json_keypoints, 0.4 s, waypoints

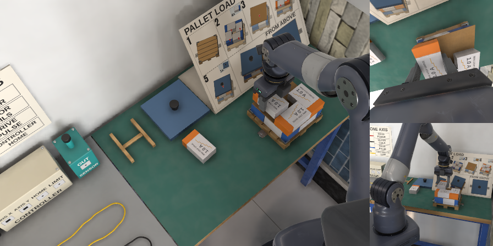R 514 103 106, -1 -1 -100, 51 -86 0, 53. Camera -82 361 1108, 49 -1 -87, -14 -99 -7
{"arm": {"points": [514.6, 103.4, 226.4, 495.2, 133.9, 106.4, 531.9, 71.4, 106.5]}}

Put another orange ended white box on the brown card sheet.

{"arm": {"points": [512.3, 102.5, 207.3, 495.4, 128.9, 87.3, 527.2, 74.6, 87.3]}}
